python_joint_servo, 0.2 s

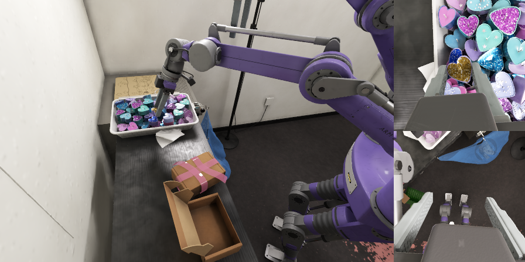R joints -19 41 52 -2 83 19, 550 9 386, 0 0 -100, 0 -100 0, 80. L joints -2 61 87 -18 69 55, 745 213 109, 25 27 -93, 74 -67 0, 36. Torso joints 291. Camera 331 677 566, 33 -66 -68, -86 -50 6
right.servo_j([-0.328, 0.713, 0.909, -0.043, 1.446, 0.330])
right.gripper.move(0.080)
left.servo_j([-0.040, 1.068, 1.523, -0.315, 1.205, 0.957])
left.gripper.move(0.036)
torso.move(0.291)

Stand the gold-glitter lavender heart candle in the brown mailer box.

right.servo_j([-0.328, 0.714, 0.908, -0.043, 1.446, 0.330])
left.servo_j([-0.042, 0.994, 1.507, -0.316, 1.205, 0.959])
left.gripper.move(0.026)
